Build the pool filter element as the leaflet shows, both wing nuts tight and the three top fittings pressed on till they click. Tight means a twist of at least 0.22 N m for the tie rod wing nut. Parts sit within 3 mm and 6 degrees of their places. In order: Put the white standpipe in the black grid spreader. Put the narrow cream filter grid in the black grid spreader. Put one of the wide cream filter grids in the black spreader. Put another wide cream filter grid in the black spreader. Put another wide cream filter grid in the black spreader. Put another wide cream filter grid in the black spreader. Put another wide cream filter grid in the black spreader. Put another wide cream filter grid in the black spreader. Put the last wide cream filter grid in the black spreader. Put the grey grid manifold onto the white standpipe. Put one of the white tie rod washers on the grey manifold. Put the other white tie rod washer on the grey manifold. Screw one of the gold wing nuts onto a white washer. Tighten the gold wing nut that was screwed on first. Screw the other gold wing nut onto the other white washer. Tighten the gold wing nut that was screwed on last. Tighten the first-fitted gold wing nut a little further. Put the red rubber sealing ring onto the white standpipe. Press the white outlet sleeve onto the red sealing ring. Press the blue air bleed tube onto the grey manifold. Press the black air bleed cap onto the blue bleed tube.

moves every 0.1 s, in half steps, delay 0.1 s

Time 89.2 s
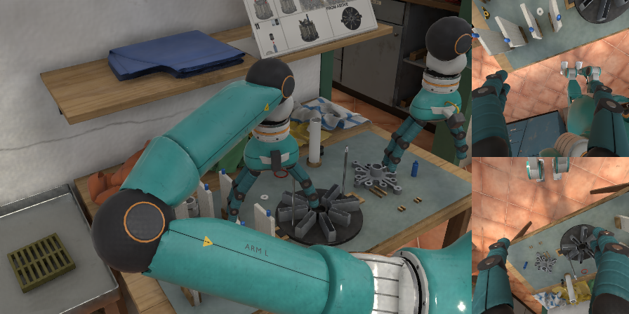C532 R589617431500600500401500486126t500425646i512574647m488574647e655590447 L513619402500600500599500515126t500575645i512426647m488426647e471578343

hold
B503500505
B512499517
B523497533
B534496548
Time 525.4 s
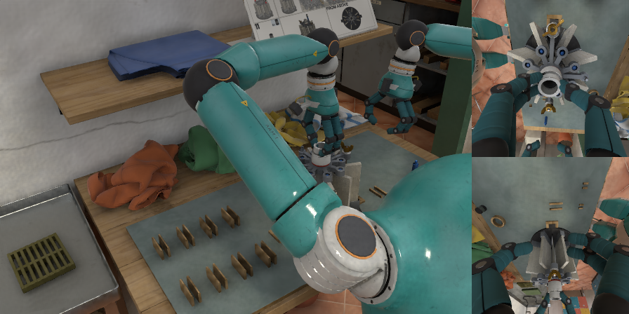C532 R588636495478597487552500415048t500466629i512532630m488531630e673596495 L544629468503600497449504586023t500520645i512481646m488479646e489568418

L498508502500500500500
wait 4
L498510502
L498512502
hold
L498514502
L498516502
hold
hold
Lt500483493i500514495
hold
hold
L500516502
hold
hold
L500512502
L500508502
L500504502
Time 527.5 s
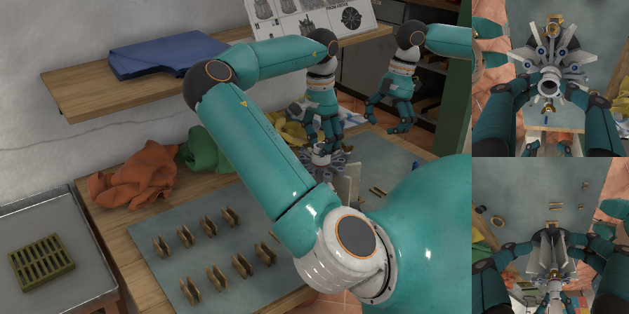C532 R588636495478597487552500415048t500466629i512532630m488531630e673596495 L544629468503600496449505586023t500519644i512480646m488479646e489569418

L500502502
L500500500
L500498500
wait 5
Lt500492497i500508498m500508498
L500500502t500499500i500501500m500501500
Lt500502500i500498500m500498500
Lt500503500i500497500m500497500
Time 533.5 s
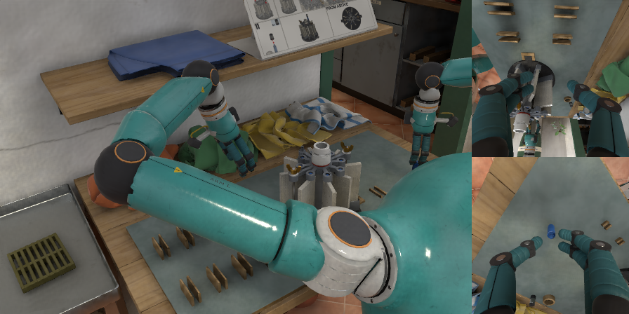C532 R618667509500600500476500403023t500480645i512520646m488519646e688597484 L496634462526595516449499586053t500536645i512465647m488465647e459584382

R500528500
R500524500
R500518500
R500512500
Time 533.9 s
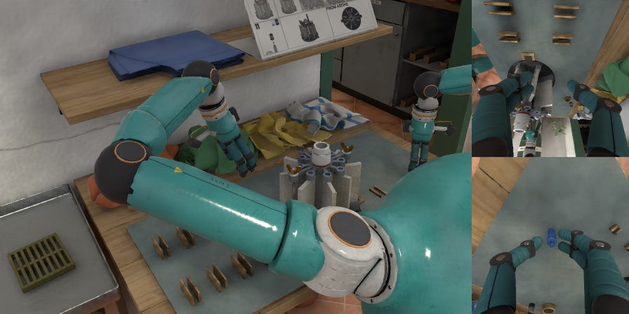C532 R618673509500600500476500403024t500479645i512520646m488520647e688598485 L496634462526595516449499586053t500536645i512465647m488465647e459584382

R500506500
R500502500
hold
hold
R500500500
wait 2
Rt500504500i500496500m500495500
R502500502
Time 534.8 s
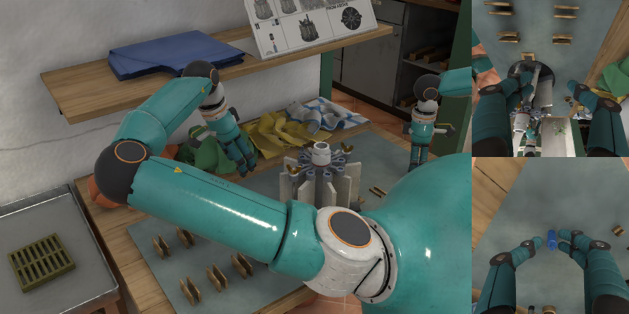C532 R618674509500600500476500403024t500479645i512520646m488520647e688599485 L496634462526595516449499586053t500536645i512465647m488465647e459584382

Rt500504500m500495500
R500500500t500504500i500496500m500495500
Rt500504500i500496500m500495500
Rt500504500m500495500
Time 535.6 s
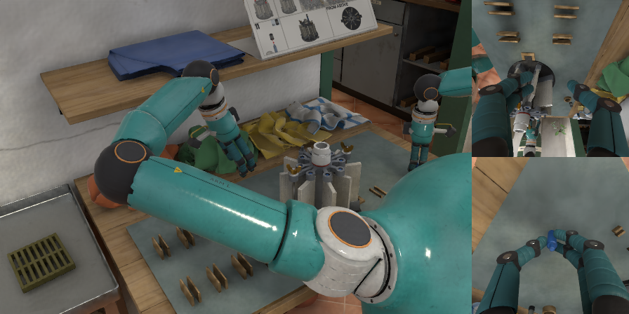C532 R619674509500600500476500403007t500487646i512513647m488509647e688599485 L496634462526595516449499586053t500536645i512465647m488465647e459584382

Rt500506497i500497498m500497498
Rt500506498i500498499m500499499
Ri500497499m500497499
hold
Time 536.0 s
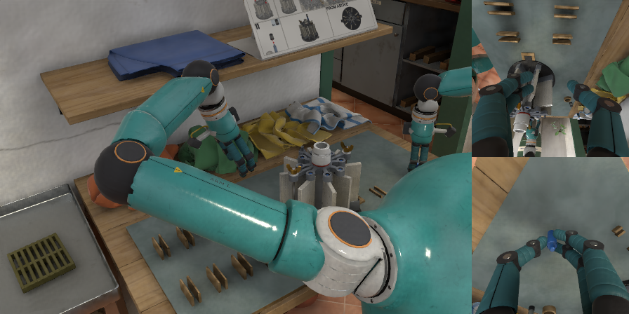C532 R619674509500600500476500403005t500488645i512512646m488509647e688599485 L496634462526595516449499586053t500536645i512465647m488465647e459584382

hold
R500496500i500496499m500496498
R500490500
R500480500
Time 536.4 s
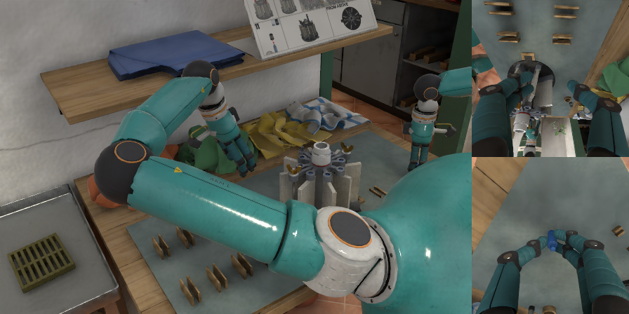C532 R619674509500600500476500403005t500488645i512512646m488509647e688599485 L496634462526595516449499586053t500536645i512465647m488465647e459584382

R500472500
R492466500500504498500
R482460500500508500500
R471446498500510500500
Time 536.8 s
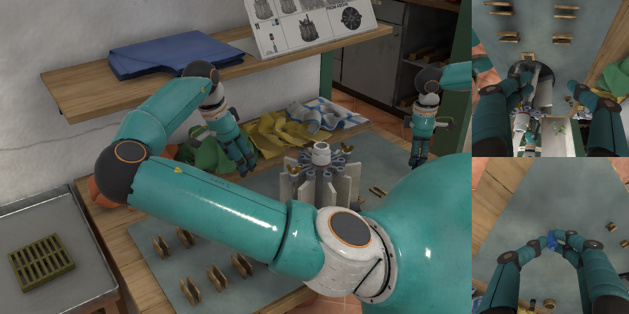C532 R618668509500600500475500403005t500488645i512512646m488508646e688597485 L496634462526595516449499586053t500536645i512465647m488465647e459584382

R462434496498514500500e474494520
R454428496500518500500 Le502494500
R448432495500518500500
R441442493500520500500
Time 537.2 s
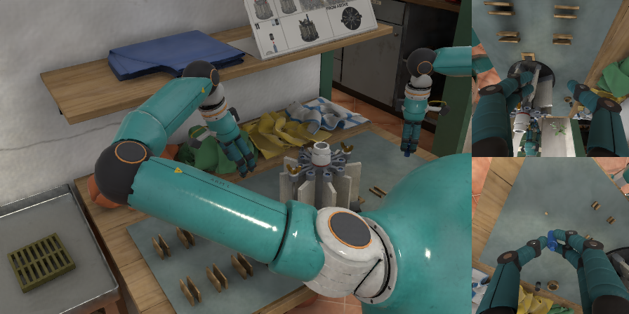C532 R609653508500600500464500407005t500488645i512512646m488508646e680596491 L496633462526595516449499586053t500536645i512465647m488465647e459583382

R434448490500522500500
R431448487500522498500
R433450486500522500500
R431450487500522500500
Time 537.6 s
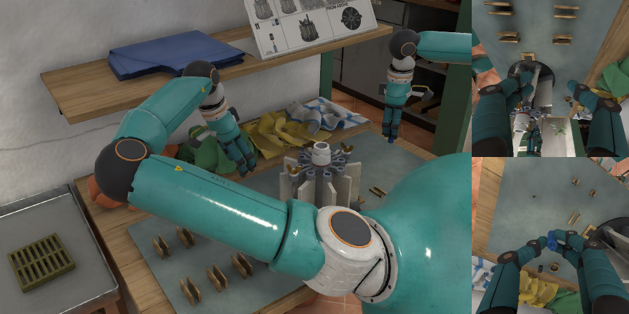C532 R595641505500600500449500414005t500488645i512512646m488508646e666596499 L496634462526595516449499586053t500536645i512465647m488465647e459584382

R431450487500522500500
R431450487500522500500
R431450487500522500500
R429454483500522500500e426470506
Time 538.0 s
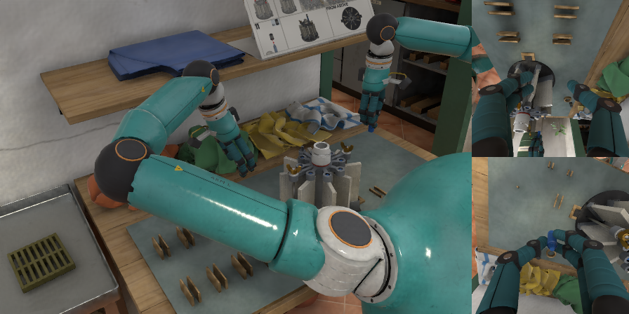C532 R580630503500600500435500424005t500488645i512512646m488508646e649593504 L496634462526595516449499586053t500536645i512465647m488465647e459584382

R428460479500520500500e430458497
R426474473500518502500e431464495
R425488467500518502500e429478495
R424500462500516500500e425488496
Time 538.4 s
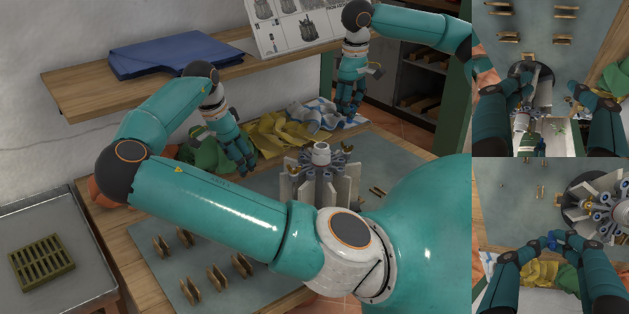C532 R566623499500600500426500433005t500488645i512512646m488508646e637586503 L496633462526595516449499586053t500536645i512465647m488465647e459584382

R424502462500516500500e425492492
R424502462500516502500e426492488
R426508461500514500500e427496485
R433506466500512502500
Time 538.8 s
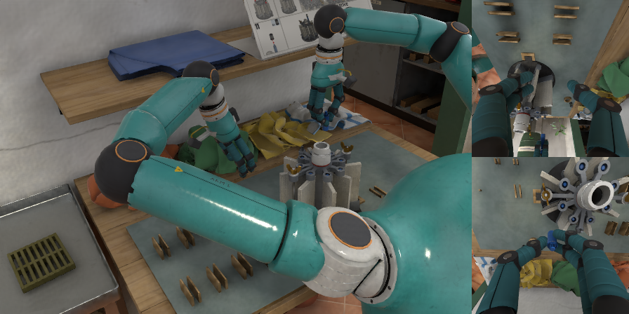C532 R549623490501600500418500443005t500488645i512512646m488508646e620584502 L496634462526595516449500586053t500536645i512465647m488465647e459584382

R446516471500510502500
R463520480
R477520487
R490514494
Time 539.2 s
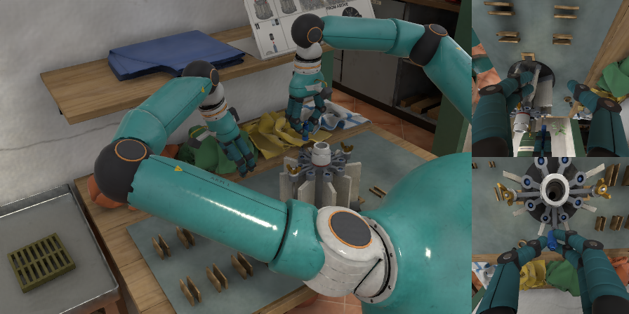C532 R537626484500600500414500449005t500488645i512512646m488508646e609584499 L496634462526595516449499586053t500536645i512465647m488465647e459584382

Rt500505498i500496498m500498499
R500500500
hold
Rm500497499
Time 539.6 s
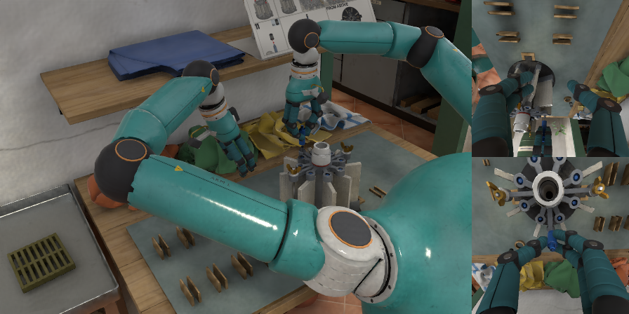C532 R536628483500600500414500448004t500488645i512512646m488508646e608585499 L496634462526595516449499586053t500536645i512465647m488465647e459584382

hold
Ri500495498
hold
Rt500505498
Rm500496499
hold
R502502502
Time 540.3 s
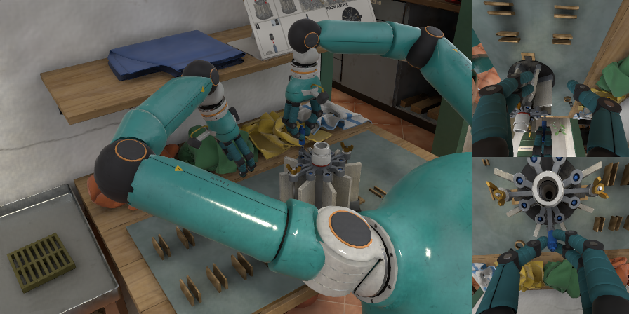C532 R536628483500600500414500448004t500489645i512512646m488508646e608585499 L496634462526595516449499586053t500536645i512465647m488465647e459584382

R505506503
R503506503
R500506502
R500504500
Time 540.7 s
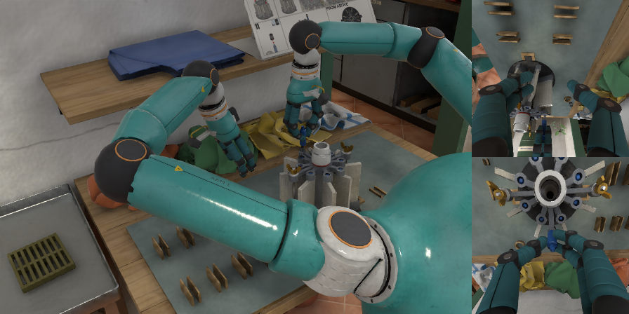C532 R537629484500600500414500448004t500489645i512512646m488508647e608586499 L496634462526595516449499586053t500536645i512465647m488465647e459584382

R500504500
R500502500
hold
hold
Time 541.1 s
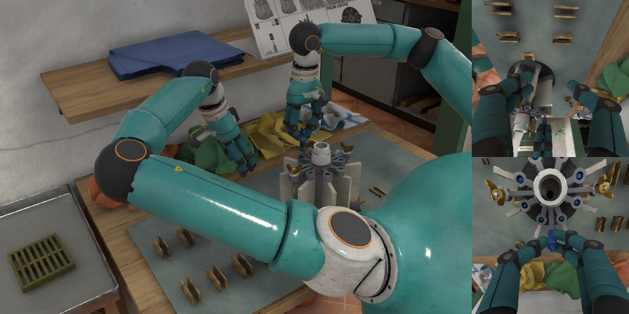C532 R537629484500600500414500448004t500489645i512512646m488508647e608586499 L496634462526595516449499586053t500536645i512465647m488465647e459584382

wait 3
R500502500
R500504502
R500504502
R500504500
R500506498
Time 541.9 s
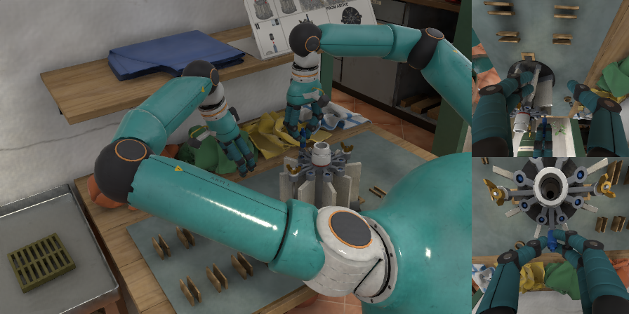C532 R537630484500600500414500448004t500489645i512512646m488508647e608587500 L496634462526595516449499586053t500536645i512465647m488465647e459584382

R500508500
R500506500t500504499i500497500m500497499
R500506500t500503499i500498500m500498499
R500506500t500502499
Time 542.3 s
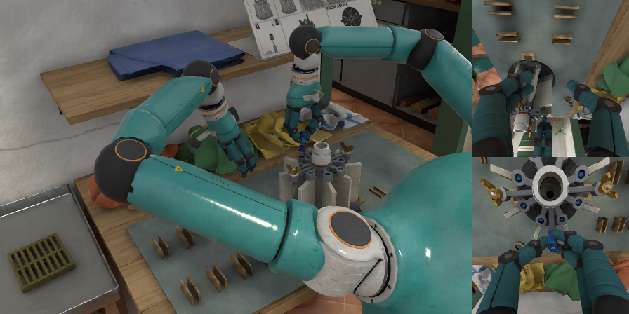C532 R537631484500600500414500448001t500490644i512510645m488506646e608587500 L496634462526595516449499586053t500536645i512465647m488465647e459584382

R500506500i500497499
R500504500
hold
hold
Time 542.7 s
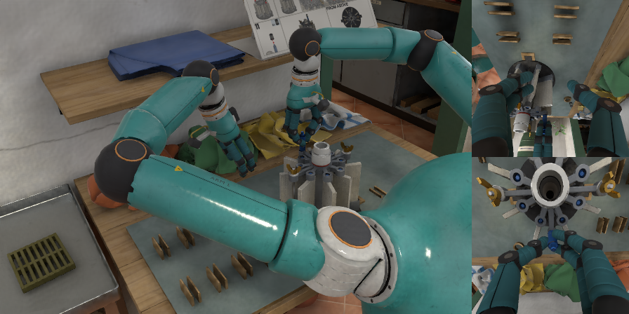C532 R537632484500600500414500448001t500490644i512510646m488506646e608588500 L496634462526595516449499586053t500536645i512465647m488465647e459584382

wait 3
R500502500
R500504500
R500506500
R500506500
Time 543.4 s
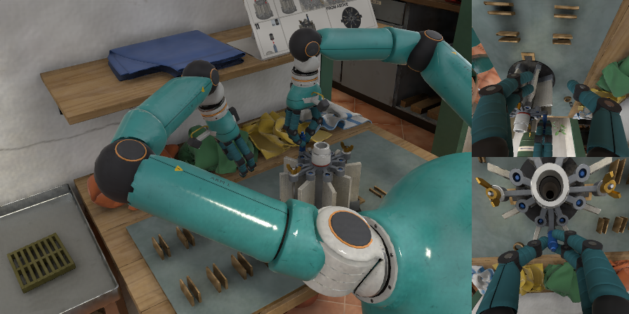C532 R537633484500600500414500448000t500490644i512510646m488506646e608588500 L496634462526595516449499586053t500536645i512465647m488465647e459584382

R500508500t500504499i500496499m500499500
R500508500
Rt500505499
Rm500499500
hold
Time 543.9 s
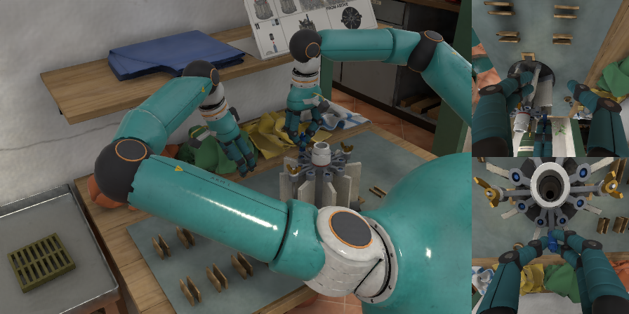C532 R537633484500600500414500448000t500491645i512510646m488505646e609588500 L497634462526595516449499586053t500536645i512465647m488465647e459584382

Ri500495498
hold
hold
R498508500
hold
hold
R500510500
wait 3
R498506502
hold
R498502500
R498500500
R498500500
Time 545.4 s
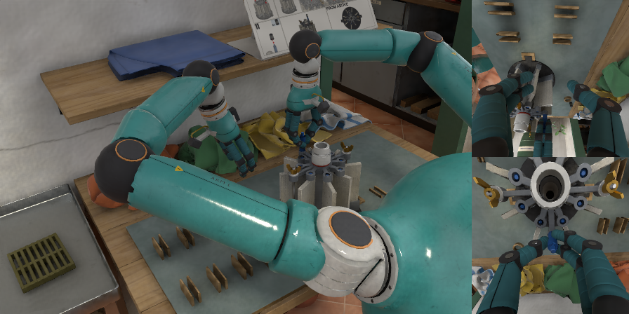C532 R537634484500600500414500448000t500491645i512510646m488505646e608588500 L496634462526595516449499586053t500536645i512465647m488465647e459584382

R498498500
hold
hold
hold
hold
Rm500501500
hold
hold
R498498500
R498496500
hold
R498496500
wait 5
Rt500503499i500497499
Rt500499500i500499500
Rt500498500i500502500m500502500
R500496500t500497500i500503500m500503500
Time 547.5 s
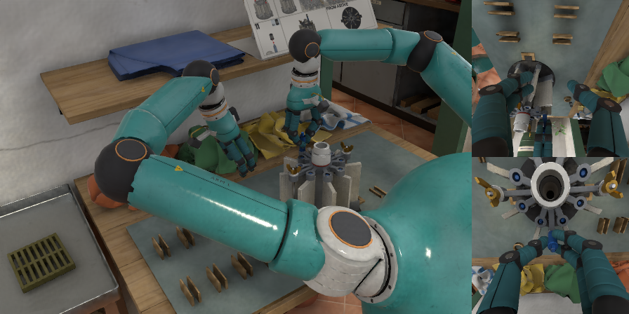C532 R537633484500600500414500448001t500490645i512511646m488506646e608588500 L496634462526595516449499586053t500536645i512465647m488465647e459584382

Rt500497500i500504500m500505500
Rt500492500i500508500m500512500
Rt500485500i500519500m500522500
R500500500t500486500m500521500
